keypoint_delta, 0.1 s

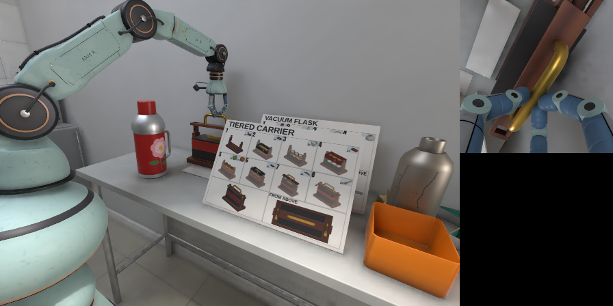R -58 139 971, 1 100 2, 50 -2 87, 8, tips 0 -16 147, 6 8 142, -6 7 142. Base. Camera 1238, 1 32 95, 100 -3 0

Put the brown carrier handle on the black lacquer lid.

R500505500504500507496500493t500515493i493492494m508492494 B500500500
